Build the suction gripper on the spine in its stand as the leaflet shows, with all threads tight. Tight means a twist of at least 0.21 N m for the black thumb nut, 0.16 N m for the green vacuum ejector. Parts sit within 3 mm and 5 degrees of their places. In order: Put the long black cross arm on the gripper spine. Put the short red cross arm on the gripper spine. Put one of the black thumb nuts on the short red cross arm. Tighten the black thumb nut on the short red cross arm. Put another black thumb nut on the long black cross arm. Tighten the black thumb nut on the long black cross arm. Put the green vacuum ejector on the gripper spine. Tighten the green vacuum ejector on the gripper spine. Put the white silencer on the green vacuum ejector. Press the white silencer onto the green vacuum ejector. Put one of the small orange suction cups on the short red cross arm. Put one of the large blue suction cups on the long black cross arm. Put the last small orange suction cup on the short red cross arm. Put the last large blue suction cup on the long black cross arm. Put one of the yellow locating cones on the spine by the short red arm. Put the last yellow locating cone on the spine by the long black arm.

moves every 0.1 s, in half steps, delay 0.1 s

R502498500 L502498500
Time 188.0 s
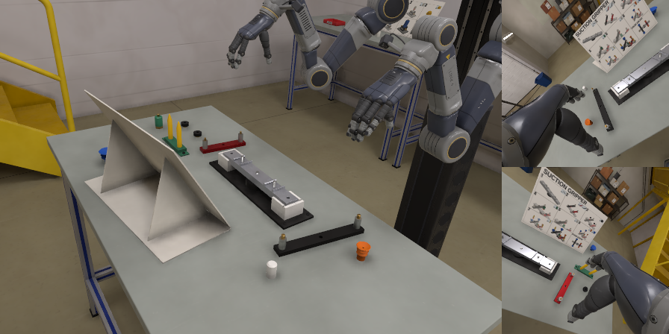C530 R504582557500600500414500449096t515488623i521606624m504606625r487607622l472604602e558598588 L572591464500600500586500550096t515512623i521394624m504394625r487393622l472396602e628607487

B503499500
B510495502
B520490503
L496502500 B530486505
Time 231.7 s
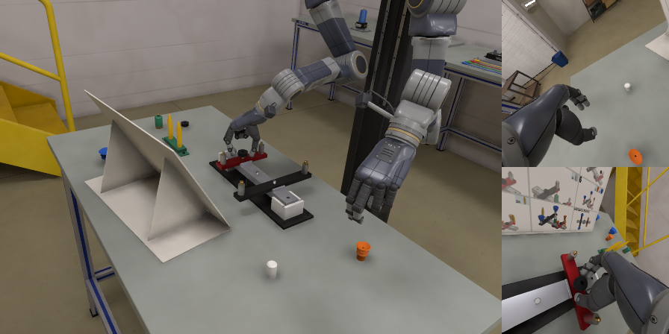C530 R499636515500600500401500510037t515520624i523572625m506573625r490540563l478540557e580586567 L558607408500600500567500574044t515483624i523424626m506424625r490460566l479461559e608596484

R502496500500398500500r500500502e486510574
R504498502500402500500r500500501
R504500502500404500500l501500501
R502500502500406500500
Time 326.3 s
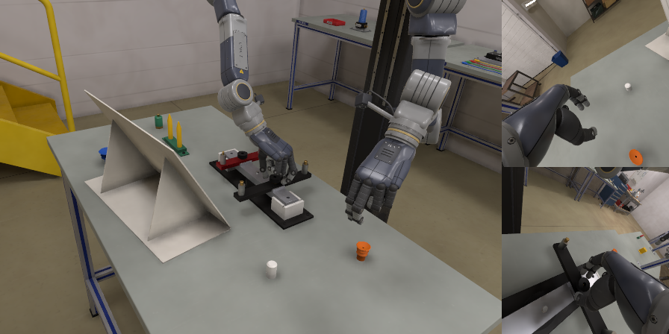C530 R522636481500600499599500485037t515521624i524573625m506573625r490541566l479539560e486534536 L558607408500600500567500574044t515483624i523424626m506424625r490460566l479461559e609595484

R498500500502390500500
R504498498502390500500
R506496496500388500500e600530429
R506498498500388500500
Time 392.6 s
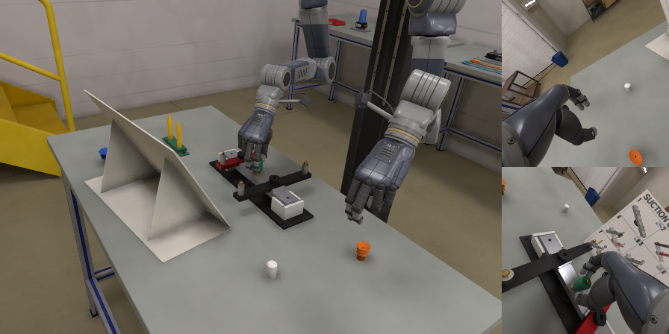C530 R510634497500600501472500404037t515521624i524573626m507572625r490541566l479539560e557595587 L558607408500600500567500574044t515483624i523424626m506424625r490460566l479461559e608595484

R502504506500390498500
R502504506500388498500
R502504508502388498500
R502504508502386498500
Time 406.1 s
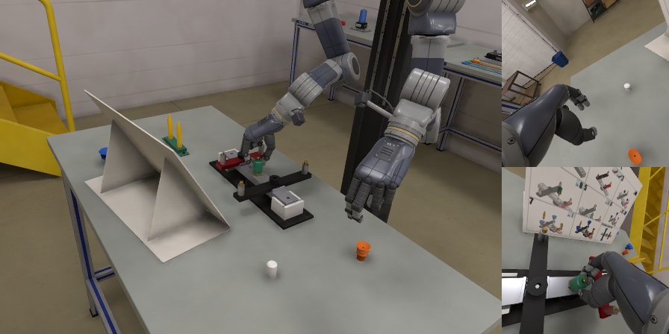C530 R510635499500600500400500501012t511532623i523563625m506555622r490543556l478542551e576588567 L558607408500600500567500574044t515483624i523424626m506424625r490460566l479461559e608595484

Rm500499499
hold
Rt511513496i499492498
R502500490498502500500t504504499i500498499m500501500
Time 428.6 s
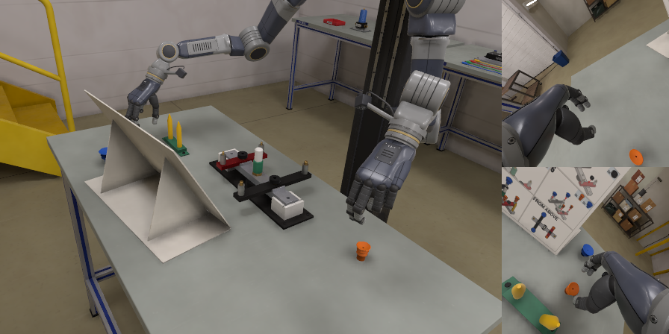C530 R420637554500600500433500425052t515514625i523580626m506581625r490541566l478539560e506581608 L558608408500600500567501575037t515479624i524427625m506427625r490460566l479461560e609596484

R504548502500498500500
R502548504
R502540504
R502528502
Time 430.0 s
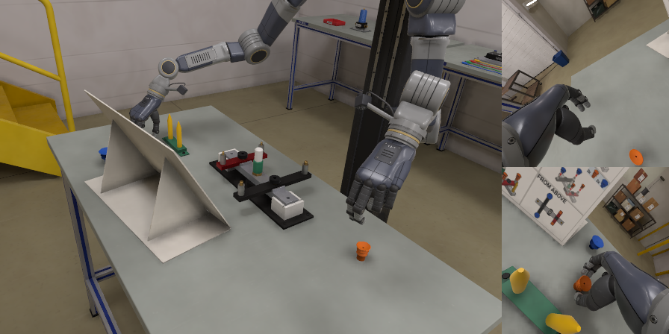C530 R420649555500600500434500425038t515521625i523574626m506575625r490541566l478539560e506582605 L558608408500600500567501575037t515479624i524427625m506427625r490460566l479461560e609596484

Rt500504500i500494500m500495500
Rt500505500i500494500m500495500
Rt500505500i500494500m500495500
Rt500505500i500493500m500495500
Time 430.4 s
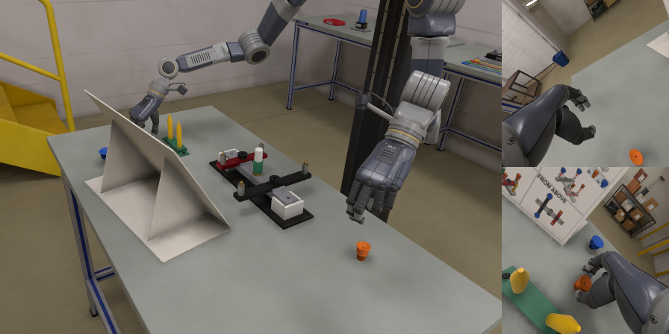C530 R420649555500600500434500425024t515527625i523565626m506567625r490541566l478539560e506582605 L558608408500600500567501575037t515479624i524427625m506427625r490460566l479461560e609596484

Rt500500499i500498500m500495500
Rt500500499i500499499m500495500
Rt501509498i499494498m500498499l500500499
Rt502520495i499490497m500496497r500500498l501500497
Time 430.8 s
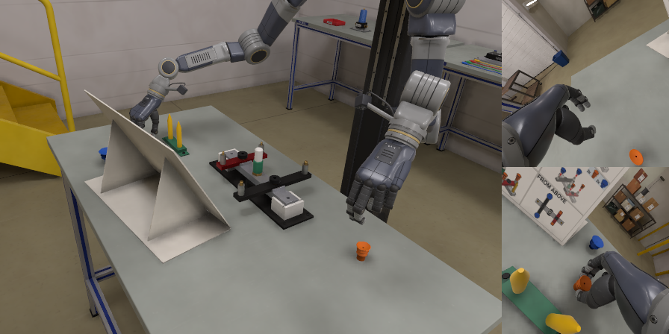C530 R420649555500600500434500425022t515526624i524563626m506563626r490541566l478539560e506582605 L558608408500600500567501575037t515479624i524427625m506427625r490460566l479461560e609596484

Rt502523494i499489497m500494496r500500497
R502494500i498488497m500492497r500500497l501501497
R502476500i498487496m500491497r500500497l501501497
R504452500r500500497
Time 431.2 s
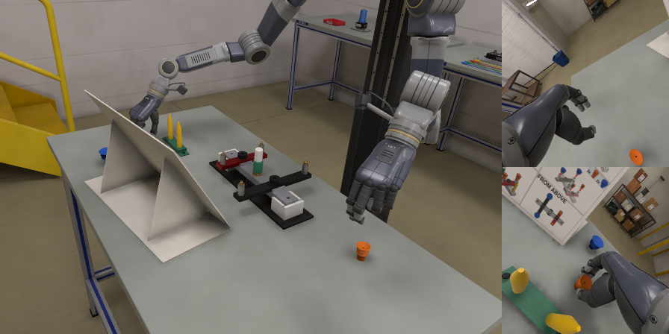C530 R420648554500600500434500425019t514529624i524562626m506564625r490541562l479539556e506582605 L558608408500600500567501575037t515479624i524427625m506427625r490460566l479461560e609596484

R512422496502496500500r500500497l500500498e501490522
R520402489502490500500e499486526
R533398479500486500500t504522493i497487496m499491496r500501497l500500498e499488522
R547406467500484500500t504525491i496486495m499489495l500501498e500492516
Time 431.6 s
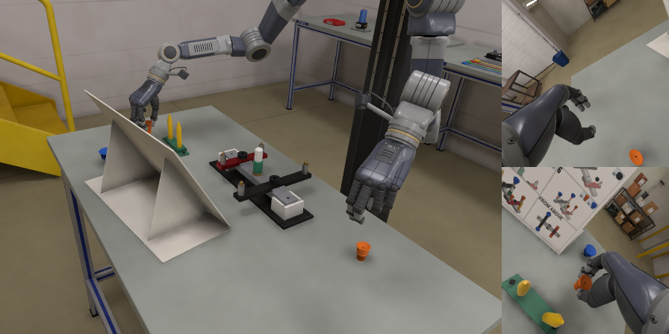C530 R423630553500600500438500422018t514529624i525562626m506563625r490541559l479540554e507580610 L558608408500600500567501575037t515479624i524427625m506427625r490460566l479461560e609595484

R559422454500482498500t505527491i496485495m499488495r500501498
R572440444500480498500t505527490i497485494m500489495r500501498l500501499
R582460434500478498500l500501499
R586476428500478500500
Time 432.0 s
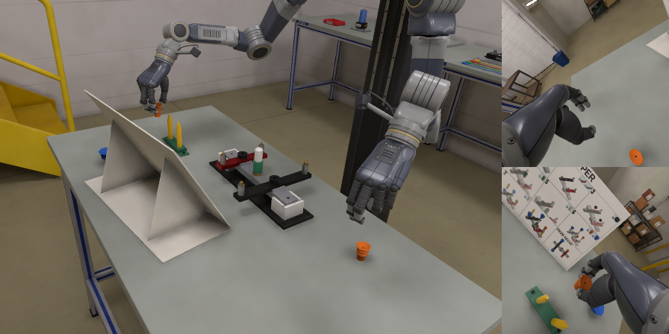C530 R437615542500600501449500414018t514529624i524562626m506563625r490542557l478541552e509581610 L558608408500600500567500575037t515479624i524427625m506427625r490460566l479461560e609595484

R590488426500476500500e512514486
R592492426498478498500e510512486
R590494430498480498500e508512482
R588494432500480500500
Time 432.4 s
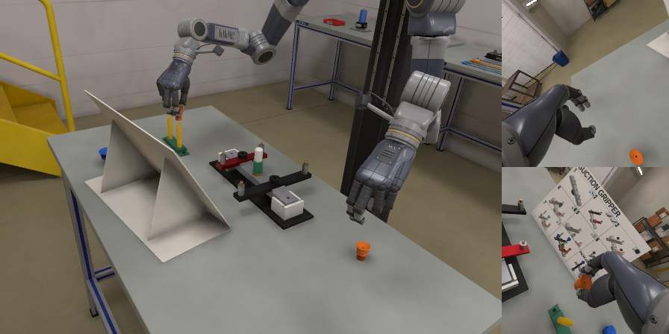C530 R456612526500600500464500407018t515530624i525562626m506563625r490542556l478542551e512584607 L558608408500600500567500575037t515479624i524427625m506427625r490460566l479461560e609596484

R588494434500480500500
R590498434500482498500
R588506436500484498500
R580512440498488500500e505510474
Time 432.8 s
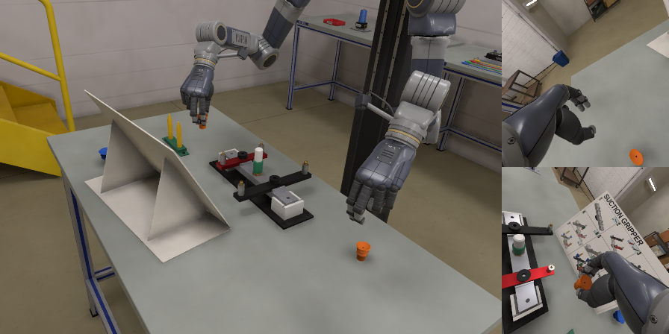C530 R473612514500600501476501403018t515530624i525562626m506563625r490542556l478542551e513586603 L558608408500600500567501575037t515479624i524427625m506427625r490460566l479461560e609596484

R559520456498494500500
R537524475
R516516490500498500500
hold
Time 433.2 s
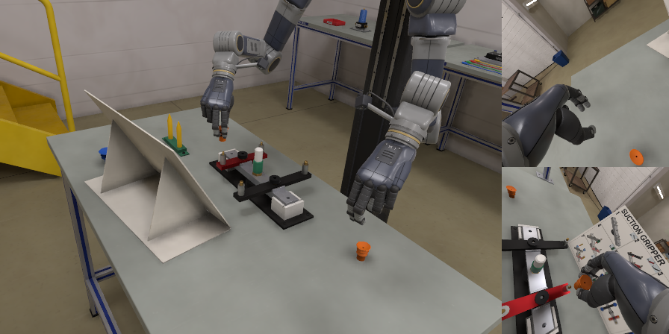C530 R486616504500600500481500402018t515530624i525562626m506563625r490542556l478542551e516589598 L558608407500600500567501575037t515479624i524427625m506427625r490460566l479461560e609596484

R500500502
hold
hold
hold
Rt506526490i497484494r499501500
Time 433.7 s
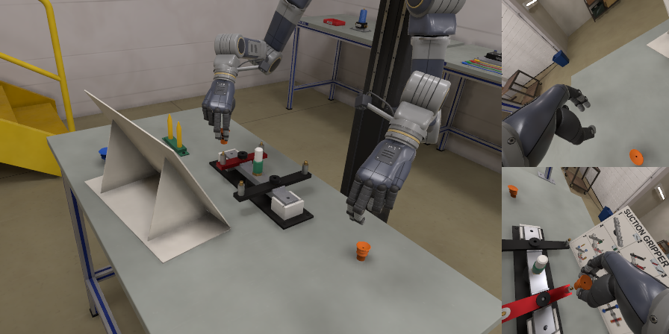C530 R486617503500600500482500402018t515530624i525562626m506563625r490542556l478542551e516589598 L558608408500600500567501575037t515479624i524427625m506427625r490460566l479461560e609596484

hold
R500498504
hold
hold
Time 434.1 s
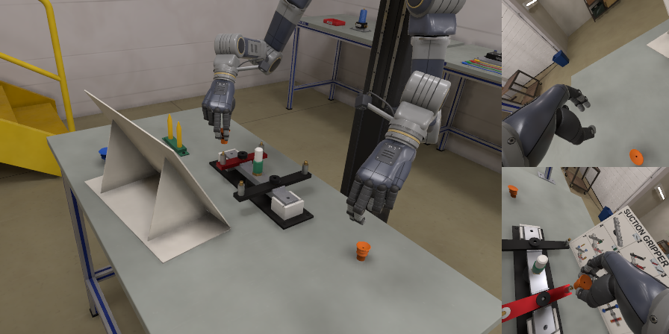C530 R486617504500600500482500402018t516529624i525562626m506563625r489543556l478542551e516589598 L558608408500600500567501575037t515479624i524427625m506427625r490460566l479461560e609596484

R502500502
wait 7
R500514502498500500500
R500528502496500498500
R500530502
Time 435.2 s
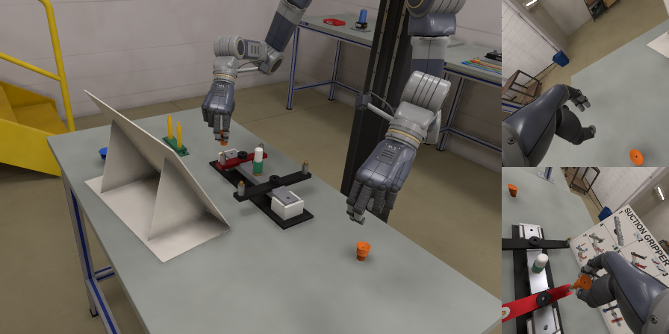C530 R486620504501600499482499402018t516529624i525562626m506563625r489543556l478542551e518590599 L558608408500600500567501575037t515479624i524427625m506427625r490460566l479461560e609596484

R500522502
R500518502t503526491i496483494
R502514502
hold
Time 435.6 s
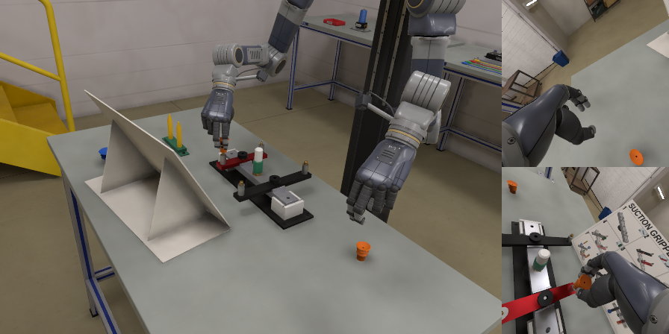C530 R486624504501600499482499402018t516529624i525562626m506563625r489543556l478542551e521591598 L558608408500600500567501575037t515479624i524427625m506427625r490460566l479461560e609596484

hold
hold
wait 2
R502504502
R500510502
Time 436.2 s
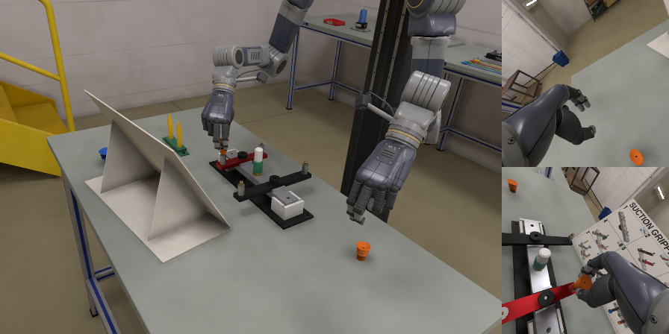C530 R486625504501600499482499402018t515529624i525562626m506563625r489543556l478542551e521591598 L558608408500600500567501575037t515479624i524427625m506427625r490460566l479461560e609596484

R500512502
R502510502
hold
hold
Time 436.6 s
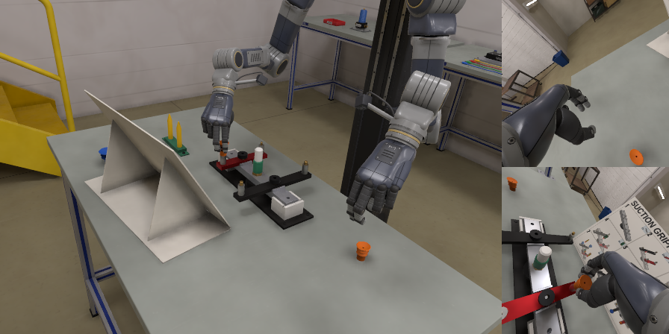C530 R486627504501600498482499402018t515529624i525561626m506562624r489543556l478542551e522591598 L558608408500600500567501575037t515479624i524427625m506427625r490460566l479461560e609596484

hold
R502502502t502514496i498492497m500495498
R502500502500502500500t500501500i500500501m500499500
R502500502500506500500t500499500i500501500m500501500
R502500502500508500500t500498500i500502500m500503500
R502500500500508500500t500497500i500503499m500504500
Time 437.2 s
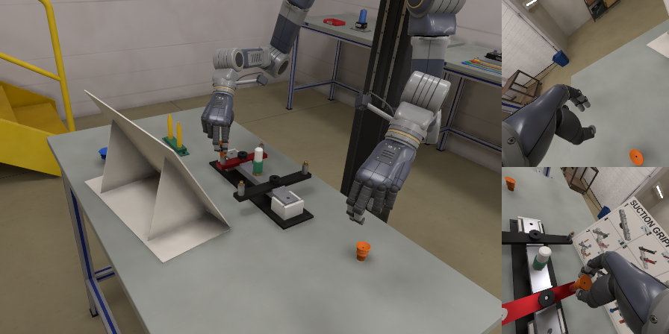C530 R486627504501600498479499402022t515527625i525563626m506564625r489543556l478542551e523592598 L558608408500600500567500575037t515479624i524427625m506427625r490460566l479461560e609596484

R502498500500506500500t500493499i500510499m500508500r500499502l500499501
Rt500489499i499514499m500513500r500498504l500499504
Ri499511500m500509501r500499503l500499503
Rt500496500r500499506l501499505
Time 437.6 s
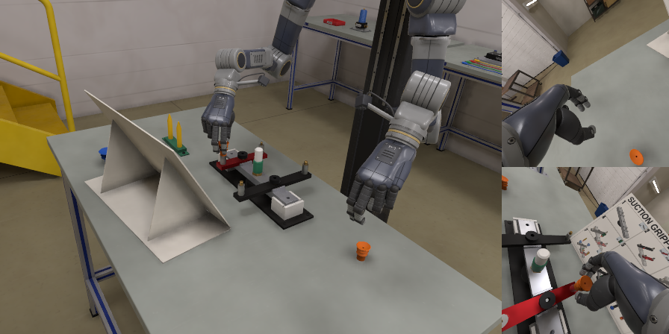C530 R486626504501600498476499403038t515520624i525573625m506573625r490542558l478541553e524592598 L558608408500600500567501575037t515479624i524427625m506427625r490460566l479461560e609596484

Rm500501500
Rr500499505l501499504
R502498502502500502500r500500502l500500502
R504496500r500500502
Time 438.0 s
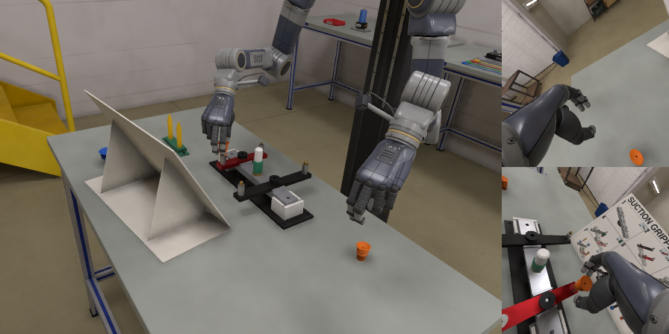C530 R486626504501600498476499403047t515516624i524578625m506577625r490540564l479539558e524592598 L558608408500600500567501575037t515479624i524427625m506427625r490460566l479461560e609596484

R504496500502500502500
hold
hold
R500500502t500504500i500495500m500496500
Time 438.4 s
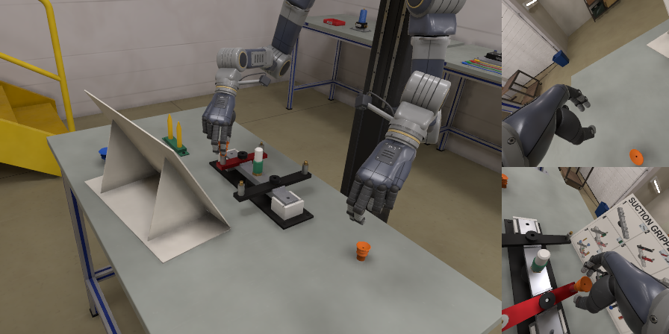C530 R486626503500600500476500403047t515516624i524578625m506578625r490540566l478539559e524592597 L558608408500600500567501575037t515479624i524427625m506427625r490460566l479461560e609596484

Rt500505500
Ri500495500m500495500
Rt500504500i500495500m500496500
Rt500503500i500495500m500496500
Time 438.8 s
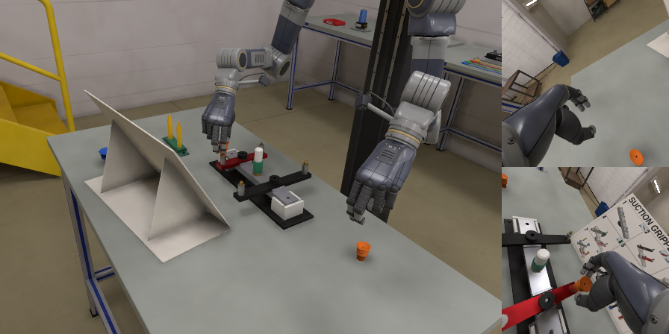C530 R486626503500600500476500403037t515520624i524572625m506573625r490540566l478539559e523592597 L558608408500600500567501575037t515479624i524427625m506427625r490460566l479461560e609596484

Rt500503500i500494500m500496500
Rt500504500i500494500m500496500
Ri500494500m500496500
Rt500504500i500494500m500496500
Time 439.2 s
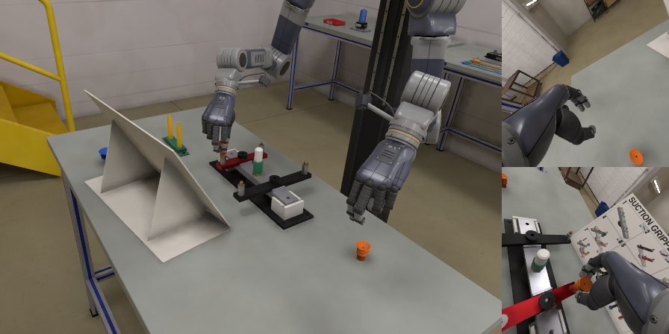C530 R486626503500600500476500403027t515524624i524565626m506567625r490540566l478539559e523592597 L558608408500600500567501575037t515479624i524427625m506427625r490460566l479461560e609596484

Rt500499500i500494500m500496500
Ri499498500m500496500
Ri499500499m500495500
Rt500505499i499495498m500499499
Rt501515496i499490497m500495497r500500497l501500499
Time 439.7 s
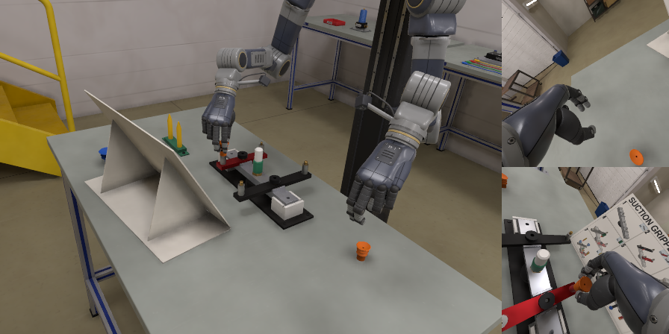C530 R486626503500600500476500403023t515524624i524561626m506563625r490540566l478539559e523592597 L558608407500600500567500575037t515479624i524427625m506427625r490460566l479461560e609596484

Rt502520495i498489497m499493496l501500497
Rt502518496r500500497
Ri498489497r500500497l501500498
Rr500500497l501501498
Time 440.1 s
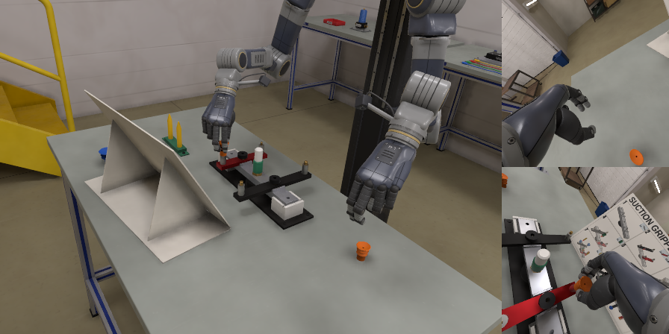C530 R486626503500600500476500403019t515527624i524560626m506562624r490540563l479540556e524592597 L558608408500600500567501575037t515479624i524427625m506427625r490460566l479461560e609596484

R502502502i498489496r500500497l501501498
R502506504t502517495i498489496r500500497l500500498
R502508504r500501497l500500498
R502510504t502519494i497488495m500492497l500500498
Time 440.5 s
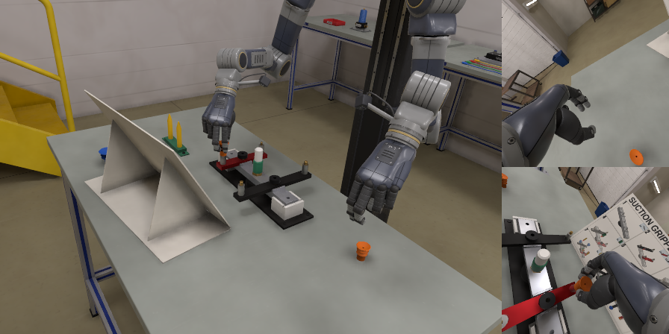C530 R486626503500600500476500403019t515527624i524560626m505562624r490540560l479540554e524592597 L558608408500600500567501575037t515479624i524427625m506427625r490460566l479461560e609596484

R502510502t502522493i497486495m500491497r500501498l500501498
Rt503523492i497485494m500490496r500501498
Rl500501499
Rr500501499
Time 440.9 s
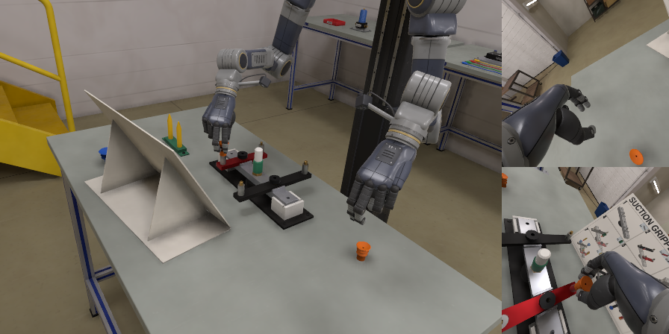C530 R486627503500600500476499403018t514528623i524559625m505562624r490542556l478541551e524592597 L558608408500600500567501575037t515479624i524427625m506427625r490460566l479461560e609596484

hold
R502508504
hold
Rt502517495i498489496m500493497r500501500
R502504504t501506499i499496499m500497499
R502500504t500499500i500501500m500501500r500499500
R500500502500506500500t500498500i500502500m500502500r500499500
R500500502500510500500t500497500i500503500m500503500e504500498
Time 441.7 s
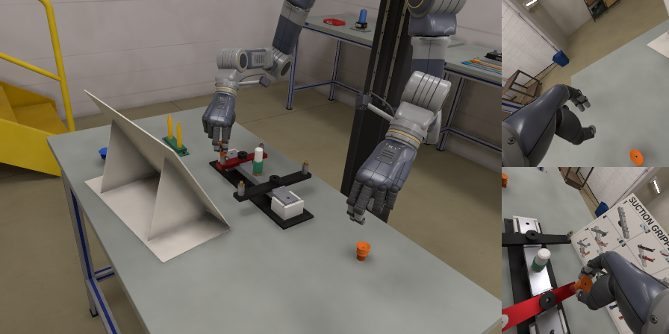C530 R486627503500600500476500403021t514526624i524561626m505563624r490542556l478542551e525592597 L558608407500600500567500575037t515479624i524427625m506427625r490460566l479461560e609596484

R502500502500508500500t500496500i500504500m500504500
R502500502500506500500t500489500i500516500m500512501r500500503l500499501
Rt500492501m500511501r500499504l501498505
Ri499510500m501508501r500499507l500499504
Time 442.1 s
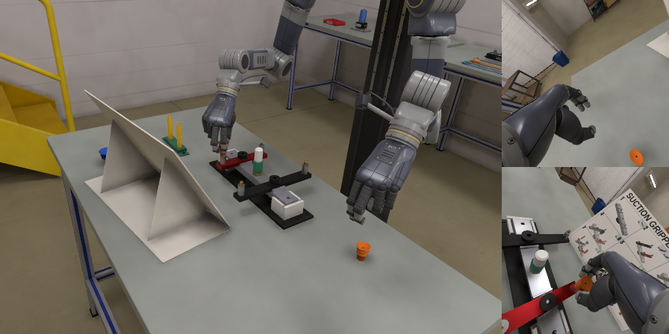C530 R486627503500600500470500405033t514520624i524568626m506569625r490542557l478541551e526593597 L558608408500600500567501575037t515479624i524427625m506427625r490460566l479461560e609595484

R500498502t501499500l500499503
Rr500499504l500500502
Rr500500502
R502498502r500500502l500500502
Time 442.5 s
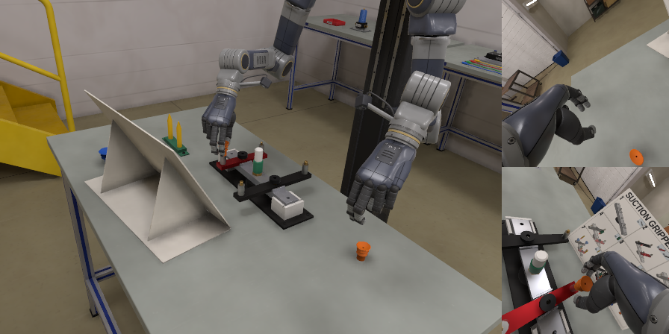C530 R486627503500600500470500405047t515516624i524578626m506577626r490540565l478540557e526593597 L558608408500600500567501575037t515479624i524427625m506427625r490460566l479461560e609595484

R500496500
R500496500l500500502
Rl501500502
hold
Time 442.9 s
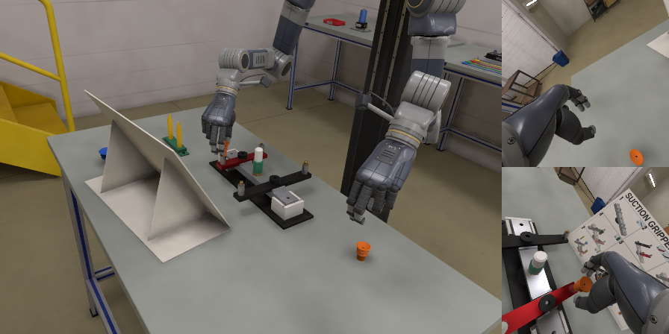C530 R486626503500600500470500405047t515516624i524578626m506577626r490540566l479539560e525592597 L558608408500600500567501575037t515479624i524427625m506427625r490460566l479461560e609595484

hold
Rt500505501i500494500m500495500
hold
Rt500505500i500494500m500494500
Rt500505500i500493500m500494500
Rt500505500i500493500m500494500
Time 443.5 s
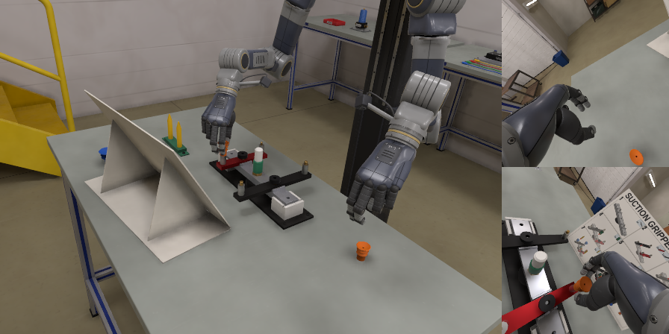C530 R486626503500600500470500405035t515521625i524571626m506571626r490540566l479539560e525592597 L558608408500600500567501575037t515479624i524427625m506427625r490460566l479461560e609595484

Rt500505500i500493500m500494500
Rt500505500i500493500m500494500
Rt500500499i500493500m500494500
Ri500493500m500494500
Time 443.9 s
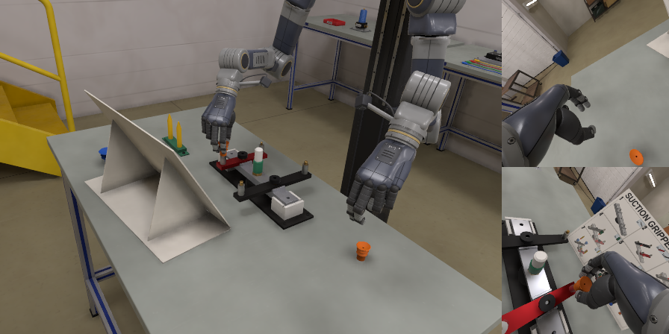C530 R486626503500600500470500405023t515525625i524562626m506563626r490540566l479539560e525592597 L558608408500600500567501575037t515479624i524427625m506427625r490460566l479461560e609595484

Rt500506499i500496499m500498499
Rt501518496i499493497m499495497r500500498l500500498
R502498504t502527492i498490495m499491495r500500497
Rt503529491i497487495m499489495l500500497
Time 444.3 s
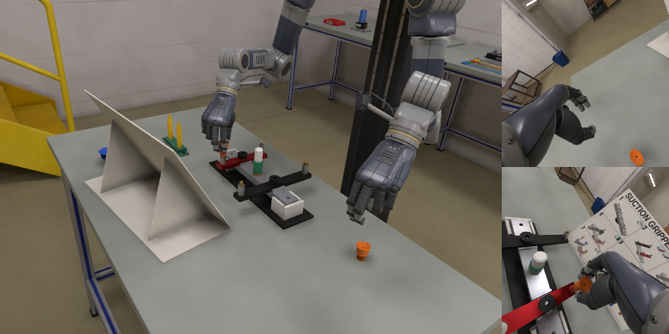C530 R486626503500600500470500405020t515525624i524560626m506561625r490540566l479540559e525592597 L558608407500600500567500575037t515479624i524427625m506427625r490460566l479461560e609595484

Rt503527491m500488495r500500497
Ri497486495r500500497l501501498
Rl501501498
Rr499500497l500501498
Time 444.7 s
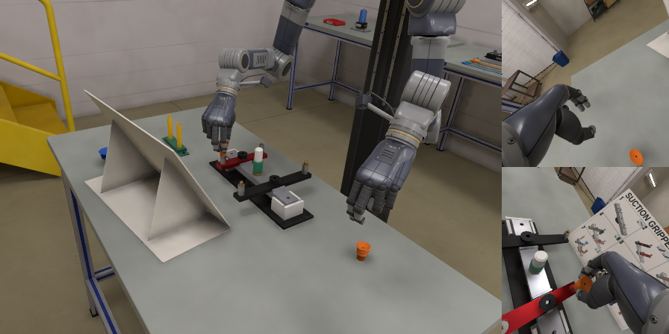C530 R486626503500600500470500405018t515527624i524560626m506561625r491540561l479540555e525592597 L558608408500600500567501575037t515479624i524427625m506427625r490460566l479461560e609595484

R500500502
R500504502r500501497l500500498
R502506502
R502510502r500501498l500501498
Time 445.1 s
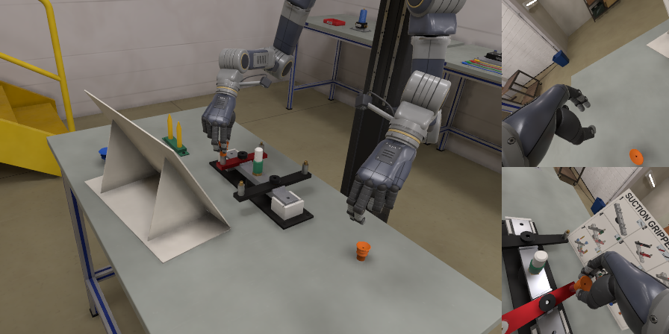C530 R486627503500600500470500405018t515527624i524560626m506561625r490541558l479541553e526592597 L558608408500600500567501575037t515479624i524427625m506427625r490460566l479461560e609595484

R500512500
hold
Rm499488494r500501499l500500499
R504508502
